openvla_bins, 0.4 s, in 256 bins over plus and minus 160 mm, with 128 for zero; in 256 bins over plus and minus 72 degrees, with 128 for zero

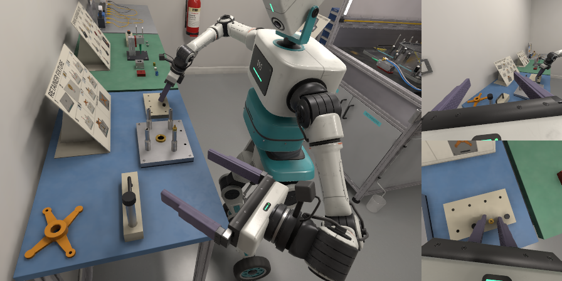R -240 -216 1262, -50 62 60, 14 -63 76, 32. L -34 66 486, -81 -39 43, 58 -49 65, 128. Base. Camera 709, 11 -76 -64

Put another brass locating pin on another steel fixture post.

128 129 127 128 128 128 1 128 128 128 128 128 128 255 128 128 128
